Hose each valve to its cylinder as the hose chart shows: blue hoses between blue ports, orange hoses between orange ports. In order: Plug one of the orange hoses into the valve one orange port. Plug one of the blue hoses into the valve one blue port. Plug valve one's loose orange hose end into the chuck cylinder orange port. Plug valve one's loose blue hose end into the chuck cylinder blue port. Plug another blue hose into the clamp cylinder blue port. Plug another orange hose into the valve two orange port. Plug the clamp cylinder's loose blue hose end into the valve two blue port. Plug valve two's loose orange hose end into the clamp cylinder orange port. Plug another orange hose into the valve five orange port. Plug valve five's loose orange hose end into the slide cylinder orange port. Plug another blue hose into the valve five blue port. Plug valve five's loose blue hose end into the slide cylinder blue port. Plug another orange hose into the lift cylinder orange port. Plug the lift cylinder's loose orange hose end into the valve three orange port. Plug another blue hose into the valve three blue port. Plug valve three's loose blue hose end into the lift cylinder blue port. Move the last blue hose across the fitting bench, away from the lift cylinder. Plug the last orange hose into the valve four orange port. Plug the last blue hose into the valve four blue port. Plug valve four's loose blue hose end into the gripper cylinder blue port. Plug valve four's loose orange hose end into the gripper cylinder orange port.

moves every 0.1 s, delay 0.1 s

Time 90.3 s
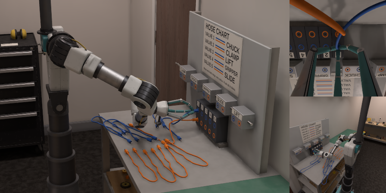C520 R565728825594517529483450585002t500492699i509507699m497503697e504671727

hold
R516504499
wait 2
R515502500
R515501501
R514500503
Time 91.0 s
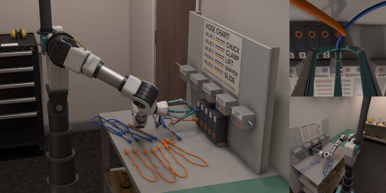C520 R565728825594517529482450585002t500493699i509507699m497503696e504671726

R513500504
R513502505
R513504505t500502501m497501504
R513507504t500504502
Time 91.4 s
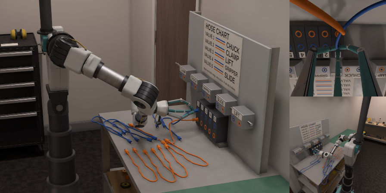C520 R565728825594517529483451585002t500492699i509505699m498502696e504671727

R513508502t500505502m498501504
R514508500t500507501m499500503
R515507499t500508499m500499503
R516505499t500509496m500497502
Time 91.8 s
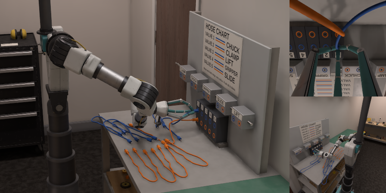C520 R565728825594517528483451585003t500493702i508507699m497503697e504672728

R516503499
R516501499
R515499500t500499498m497497503e504493500
R514498502m498494503
